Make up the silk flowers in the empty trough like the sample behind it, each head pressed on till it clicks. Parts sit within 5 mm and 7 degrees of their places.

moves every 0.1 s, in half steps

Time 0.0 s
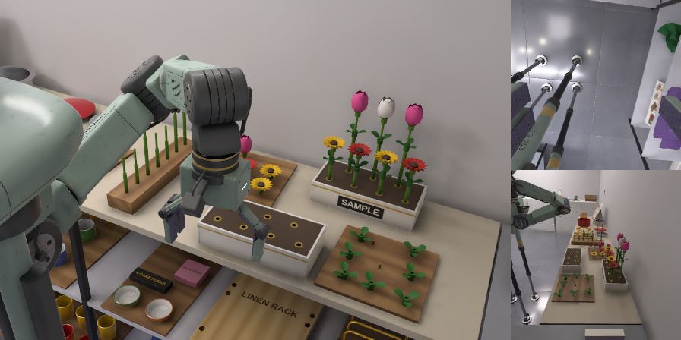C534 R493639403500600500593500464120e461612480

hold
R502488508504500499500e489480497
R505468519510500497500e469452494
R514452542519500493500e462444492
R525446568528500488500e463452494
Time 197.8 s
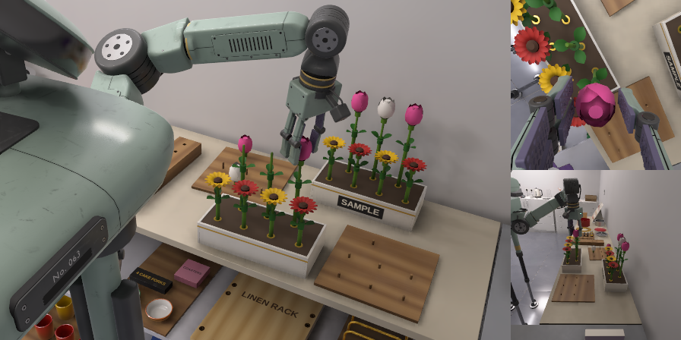C534 R531639477492599511582499558047e449601483

R498460501
R497444503
R493440510
R482464530500498500500
R470496550
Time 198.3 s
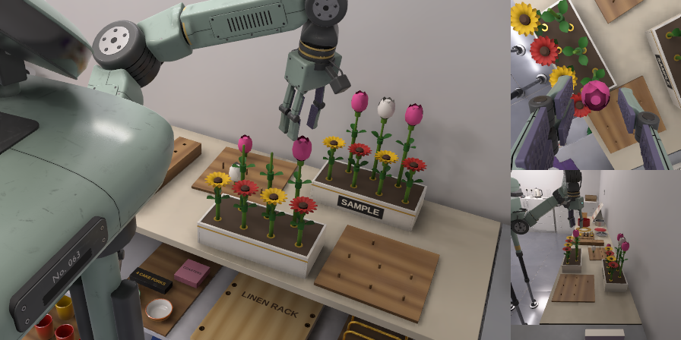C534 R529627480492599511581500558047e449597481

R462530565500496500500
R456550573500494500500
R454558573500494500500
R452558574501496502500
R452560574501496502500
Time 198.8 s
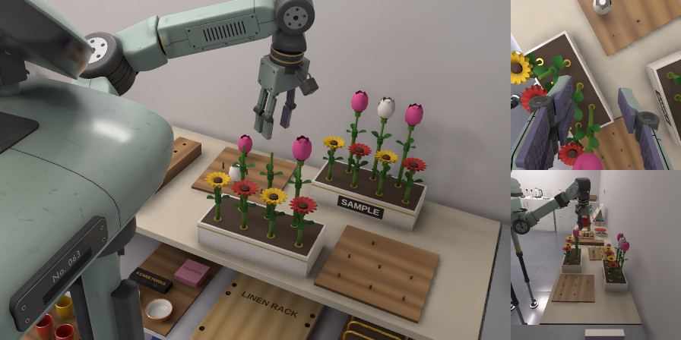C534 R517639499492599511579500562047e436605486

R454560573500494500500
R456558571500494500500
R454562573502494499500
R457568568502494499500
R463572560500496500500
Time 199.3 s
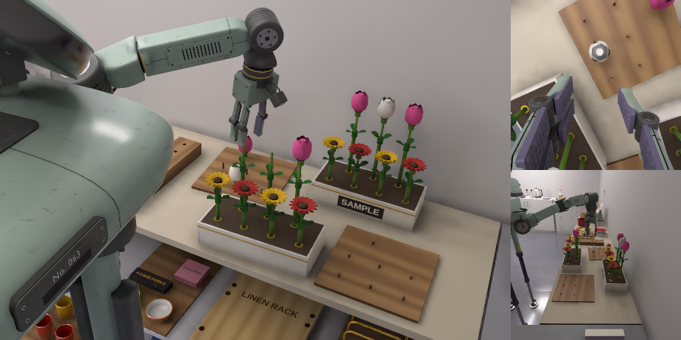C534 R505656518491599510575500566047e425616489

R471580546500496500500
R480586533
R490570517502498499500
R496548507
R498524501
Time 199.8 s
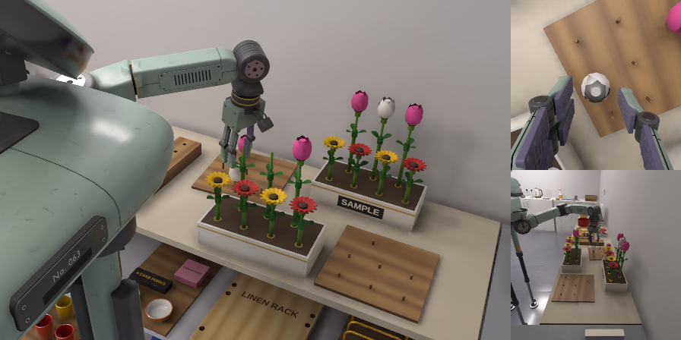C534 R500675526491599510574500567047e420625491

hold
hold
hold
R500520500
R502540499e502526506
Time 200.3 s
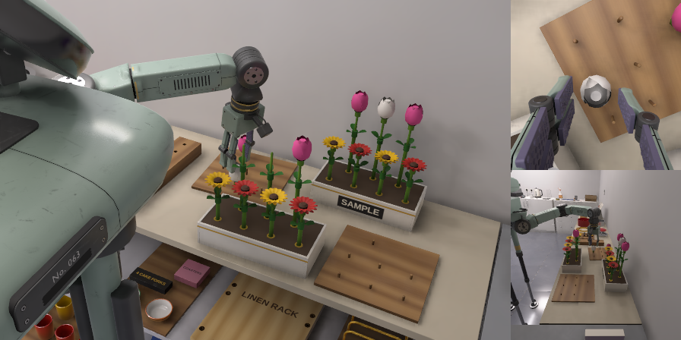C534 R500679526491599510574500568047e420627491

R502548501
R502540501500500500500
R500528500
R498518501
R500510500
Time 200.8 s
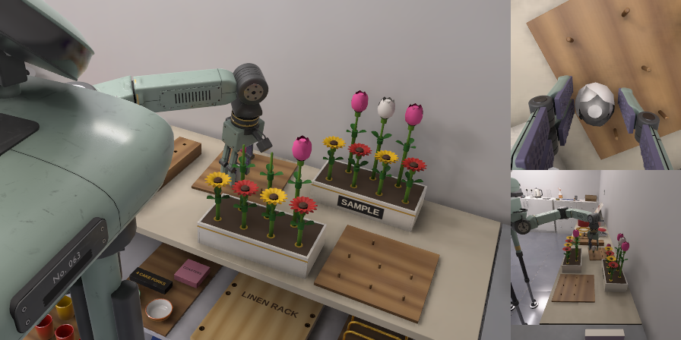C534 R500688526491599510574500568047e420632492

R500506500
hold
hold
R500500500500500500482
hold
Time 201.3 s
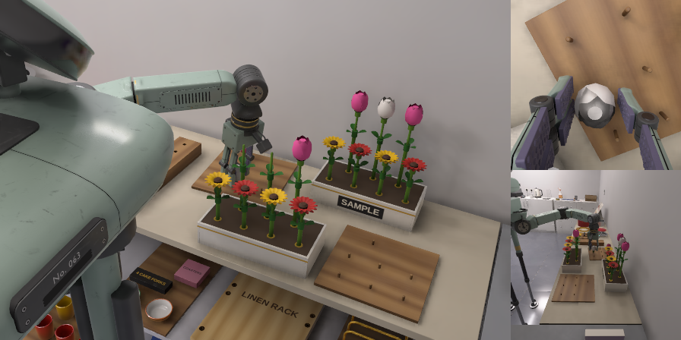C534 R500688526491599510574500568043e420632492

hold
hold
hold
hold
hold
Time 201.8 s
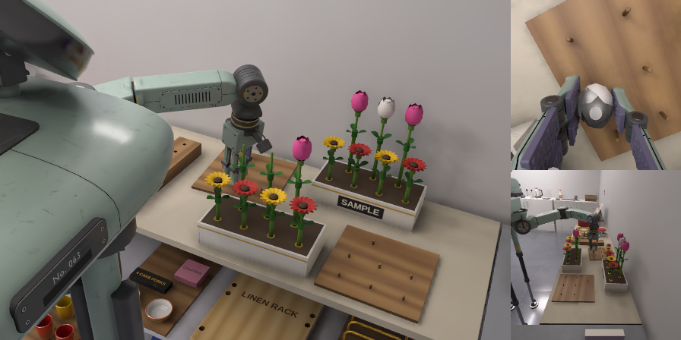C534 R500688526491599510574500568031e420632492

R500496500
R500490500
R502472499
R505452496
R520432482500502500500
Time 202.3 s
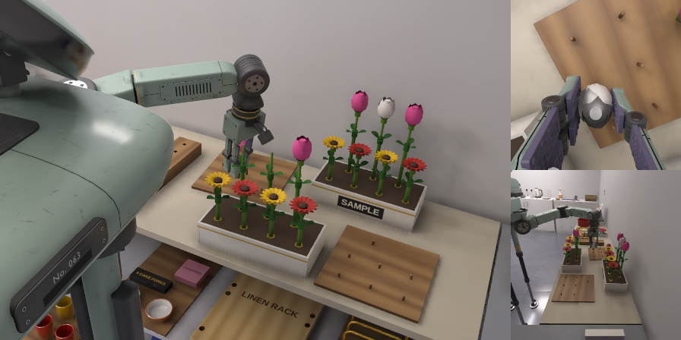C534 R501680525491599510574500568030e420629492

R538420466500504500500
R550416455501506502500
R552416448500506500500
R550418442500506500500
R543420438498506501500
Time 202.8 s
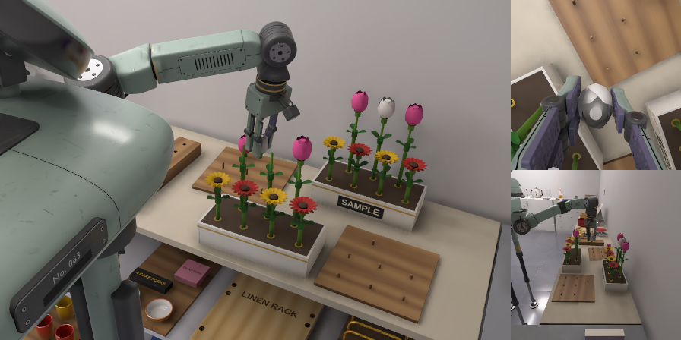C534 R514657512491599511577500563030e431617490

R533418433498506501500
R522418429500506500500
R512420426500506500500
R505422424498506501500
R498430426498506501500
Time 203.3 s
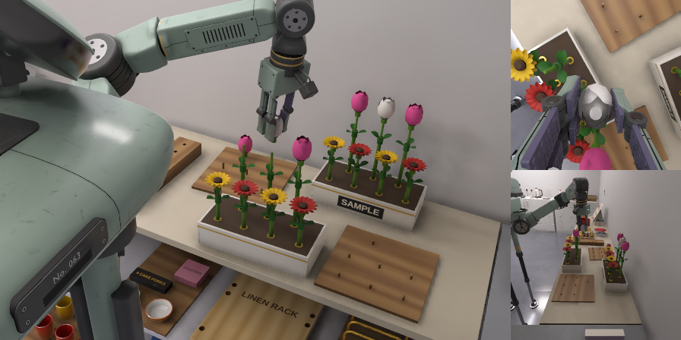C534 R518635492492599511581500559030e437605485

R494446435500504500500
R494476456
R497502476
R498510492
R499504498
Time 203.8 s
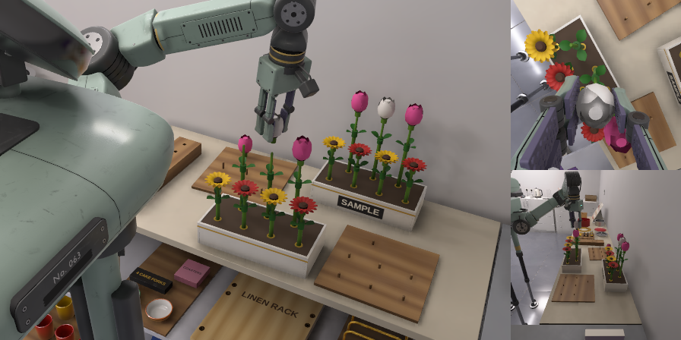C534 R517631483492599511582500558033e437601483

hold
hold
R501512502
R500522500
R500524500
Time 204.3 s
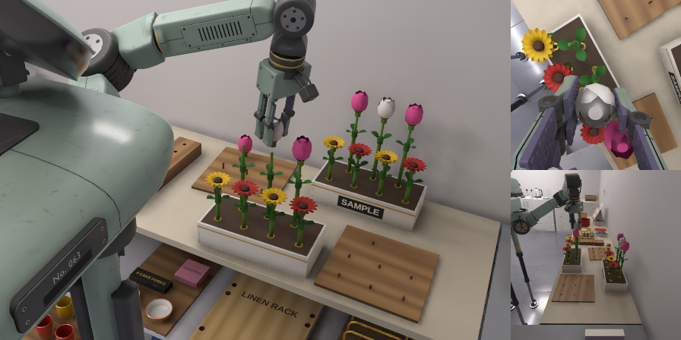C534 R517634483492599511582500558035e437602484

R498522501
R500518500
R500512500
R500508500
R500508500
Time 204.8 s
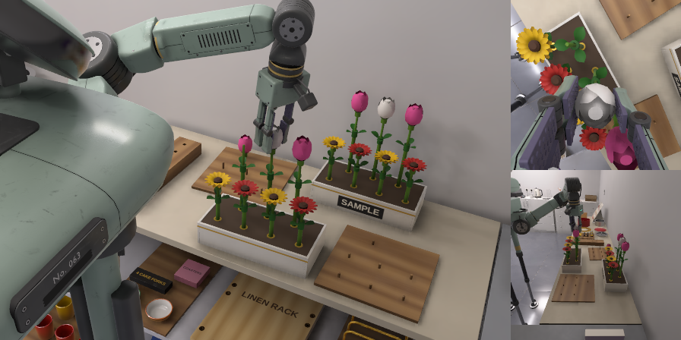C534 R517638483492599511582500558035e436604485

R500510500
R500510500
R498514501499500498500
R500516500
R500516500
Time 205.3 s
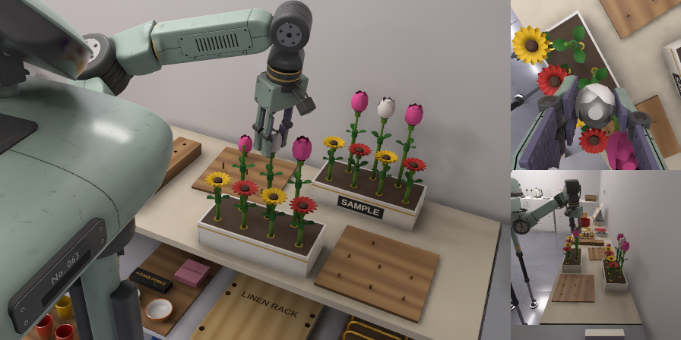C534 R517640483493599512582499558035e435605485

hold
hold
R501506502
R501502502498500501511
R500500500
hold
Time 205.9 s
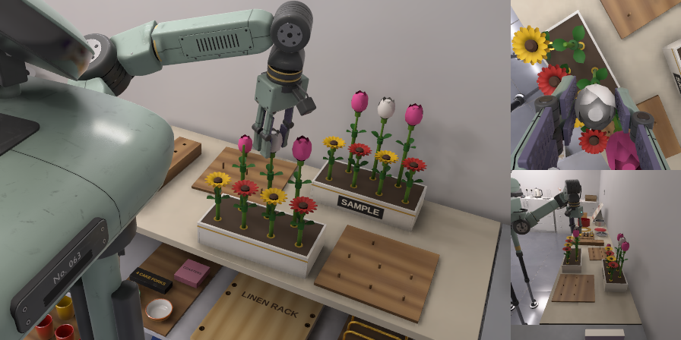C534 R517640483493599511582500558043e435605485

hold
hold
R500496500
R500490500
R500476500
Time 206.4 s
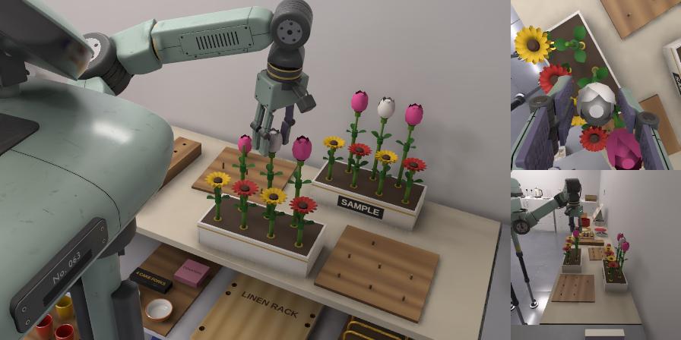C534 R517638483493599511582500558047e435605485

R501460502
R497446505
R493444512
R481468536
R469500561
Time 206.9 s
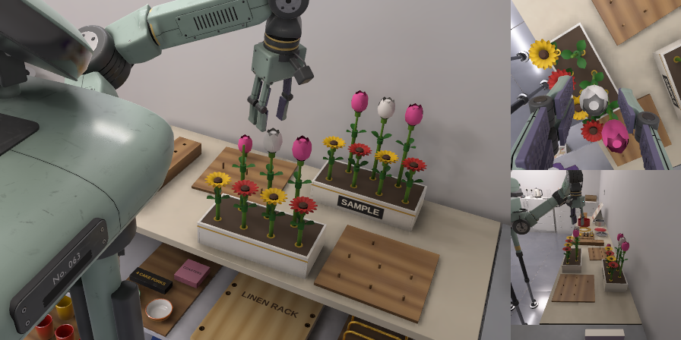C534 R514627489493599511582499558047e436600483

R464530577501500502500
R463546583
R466554585
R470558585
R475558586
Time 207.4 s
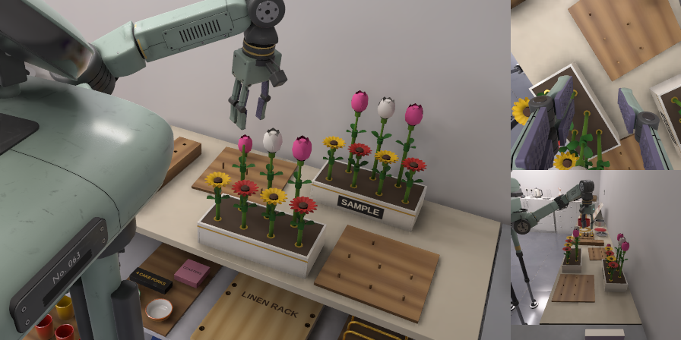C534 R505641511492599510582500558047e427610487

R481560586
R485560587e493516506
R490560588e502512506
R496558588e513520511
R502558589
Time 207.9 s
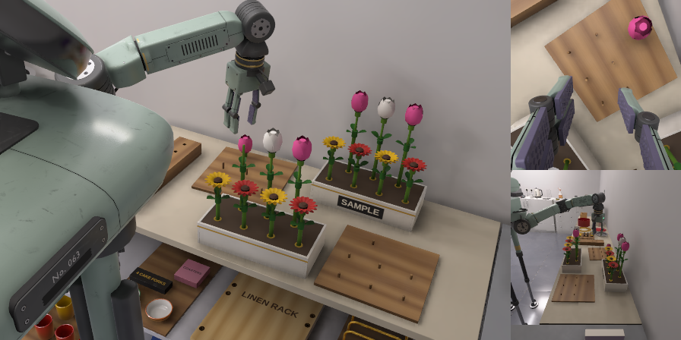C534 R502657535492599510582501558047e427616489

R507558592
R510558587
R513558582
R515558575
R511550555
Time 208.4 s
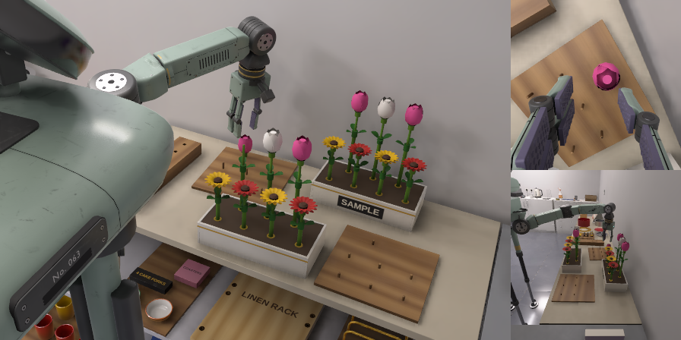C534 R504672557492599510582501558047e439625493

R510538535
R506520515
hold
hold
hold
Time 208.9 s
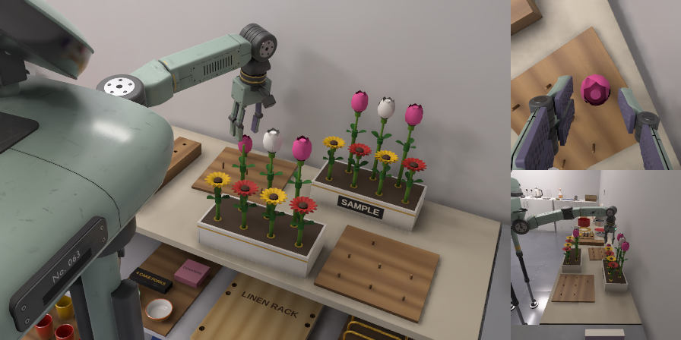C534 R505676560492599511582500558047e442628494

R500520500
R500540500
R500548500
R502542499
R500528500
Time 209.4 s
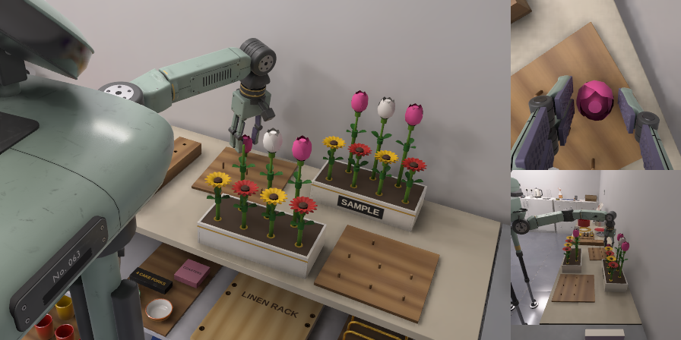C534 R505686560492599511582500558047e441632495

R500518500
R500510500
R500506500
R500502500
hold
R500500500500500500482
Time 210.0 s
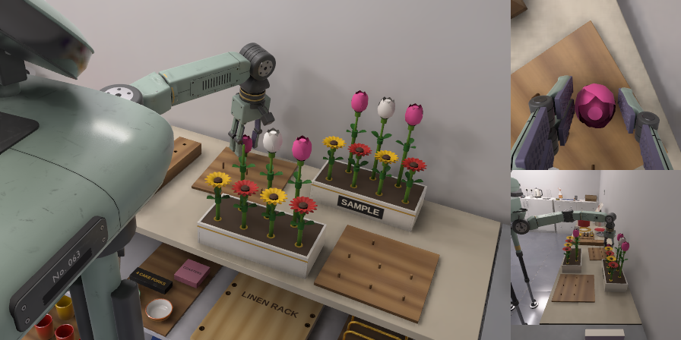C534 R505688560492599511582500558047e440634495

hold
hold
hold
hold
hold
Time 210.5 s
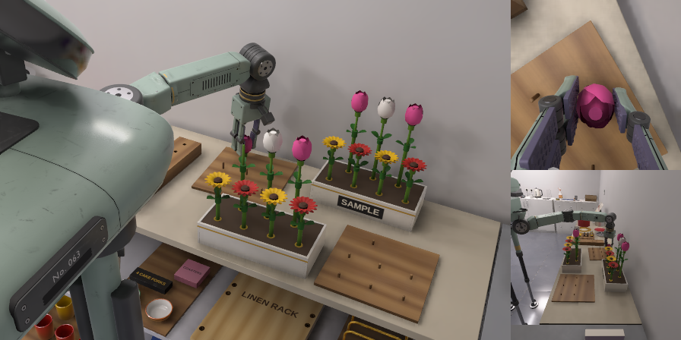C534 R505688560492599511582500558033e440634495

hold
hold
R502498499
R502496499
R500484500
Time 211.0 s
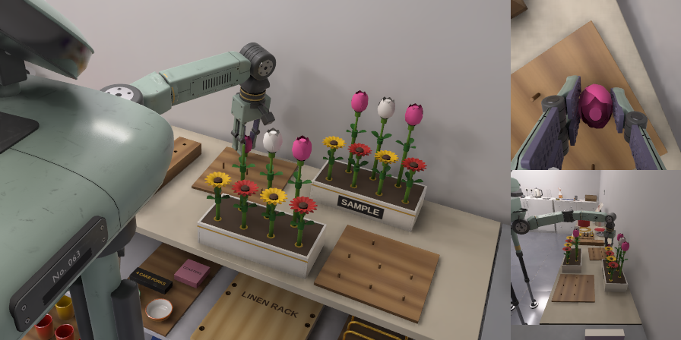C534 R505688560492599511582500558030e441634495

R500470500
R501454487
R499438467
R497430447
R497432430
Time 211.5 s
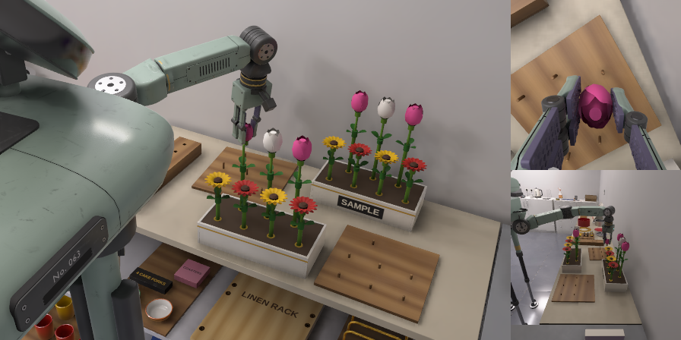C534 R505674553492599512582500558030e437626493

R496436420
R496438418
R497438416
R498436413
R499438415
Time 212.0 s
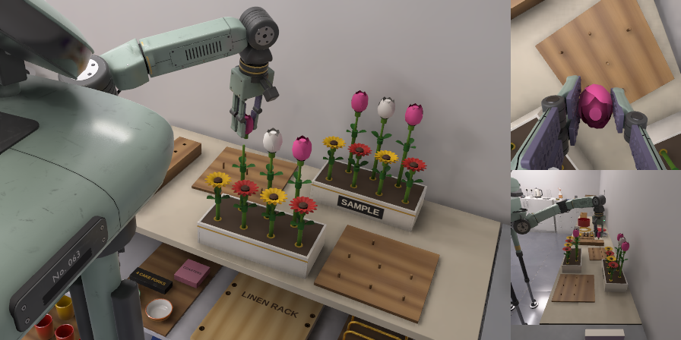C534 R504657531492599512582499558030e428616489

R496438414498500501500
R497440416
R499438415
R498438413
R496438414
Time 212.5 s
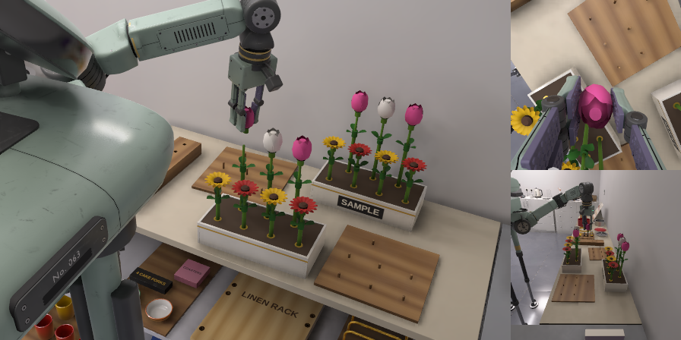C534 R504640508492599512582499558030e423606484

R496444420
R499454423
R500474440
R500496465
R499508484
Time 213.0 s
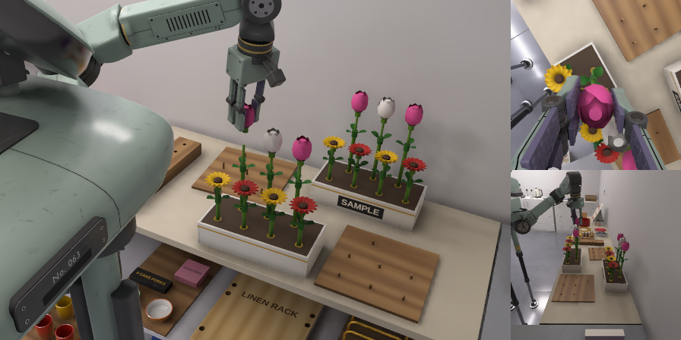C534 R503631490492599512582499558032e423599480

hold
R500502500
hold
hold
R500500500
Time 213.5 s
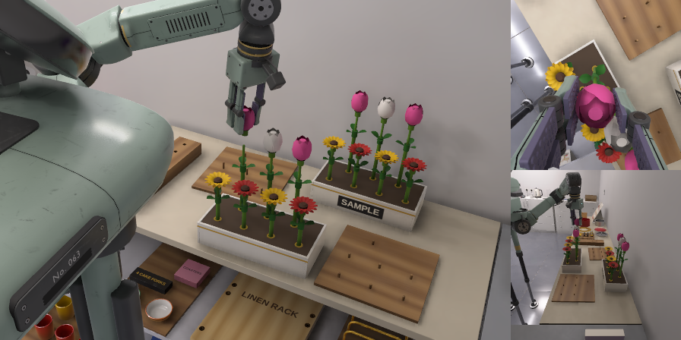C534 R503631490492599511582500558035e422600480

R500502500
R498510501
R499520502
R499524502
R500522500
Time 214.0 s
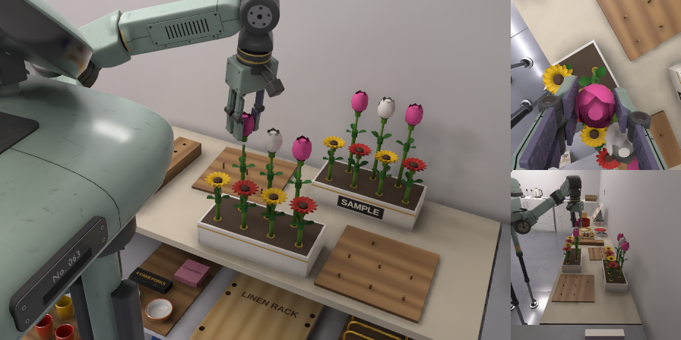C534 R503636490492599511582500558035e421601481

R500516500
R500512500499500498500
R500510500
R500508500
R500508500
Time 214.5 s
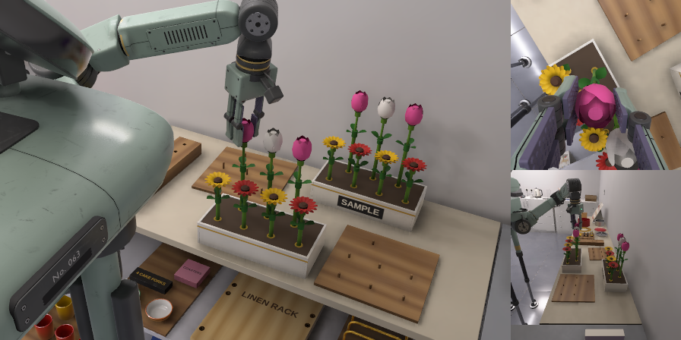C534 R503639490493599511582499558035e420603482

R499510498
R499514498
R499516498
R502514499
hold
